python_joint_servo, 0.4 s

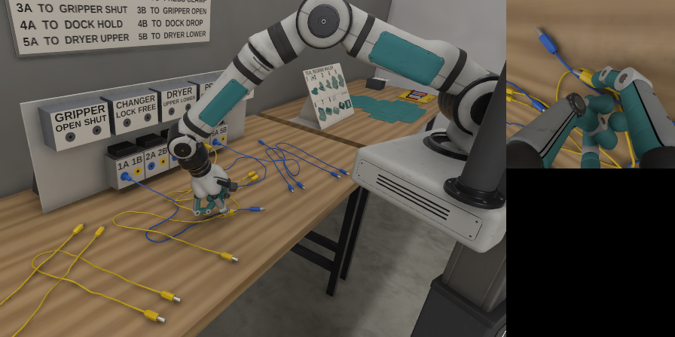R joints -48 63 78 -21 64 10, 468 334 41, -2 -50 -87, 61 68 -40, 32, tips 0 29 99, 15 -5 147, 16 22 108, -10 13 146, 14 5 118. Torso joints 784. Base. Camera -252 791 593, 71 -54 -45, -57 -82 9
arm.servo_j([-0.837, 1.107, 1.366, -0.365, 1.109, 0.170])
arm.gripper.move(0.032)
arm.move_thumb(0.000, 0.029, 0.099)
arm.move_index(0.015, -0.005, 0.147)
arm.move_middle(0.016, 0.022, 0.108)
arm.move_ring(-0.010, 0.013, 0.146)
arm.move_little(0.014, 0.005, 0.118)
torso.move(0.784)
base.move(0.000, 0.000, 0.000)

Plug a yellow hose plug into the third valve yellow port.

arm.servo_j([-0.826, 1.138, 1.371, -0.373, 1.077, 0.182])
arm.move_thumb(0.000, 0.028, 0.100)
arm.move_little(0.016, 0.005, 0.116)
